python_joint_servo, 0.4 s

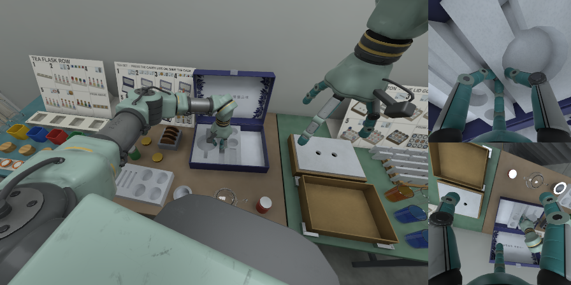R joints 107 29 -83 106 -115 125 126, 441 -106 412, 0 0 -100, 0 100 0, 142, tips 0 -82 147, 71 41 147, -71 41 147. L joints 71 26 -95 71 -130 89 129, 557 185 39, -2 5 -100, -28 96 6, 15, tips 0 19 146, 12 -9 145, -11 -8 145. Torso joints 462. Base. Head 22 52. Camera 97 28 690, 56 23 -80, 37 -93 0
right.servo_j([1.871, 0.506, -1.442, 1.850, -2.008, 2.186, 2.195])
right.gripper.move(0.142)
right.move_thumb(0.000, -0.082, 0.147)
right.move_index(0.071, 0.041, 0.147)
right.move_middle(-0.071, 0.041, 0.147)
left.servo_j([1.233, 0.450, -1.659, 1.246, -2.273, 1.557, 2.247])
left.gripper.move(0.015)
left.move_thumb(0.000, 0.019, 0.146)
left.move_index(0.012, -0.009, 0.145)
left.move_middle(-0.011, -0.008, 0.145)
torso.move(0.462)
base.move(0.000, 0.000, 0.000)
head.move(0.380, 0.915)

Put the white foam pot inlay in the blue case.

left.servo_j([1.288, 0.476, -1.661, 1.312, -2.264, 1.612, 2.252])
left.gripper.move(0.017)
left.move_thumb(0.000, 0.018, 0.146)
left.move_index(0.013, -0.009, 0.146)
left.move_middle(-0.012, -0.008, 0.145)
head.move(0.382, 0.914)
